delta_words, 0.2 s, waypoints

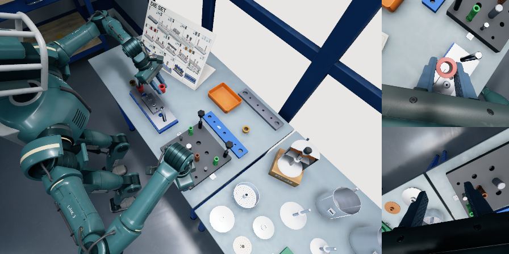R -28 752 206, 0 100 0, -38 0 93, 62. L -123 781 613, 45 86 -25, -48 0 -88, 29. Base. Camera 1808, 0 88 48, 100 -1 0

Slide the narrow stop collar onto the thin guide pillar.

R away 1 tipaway 0 L down 2 near 74 cw 22 close 29 B500500500
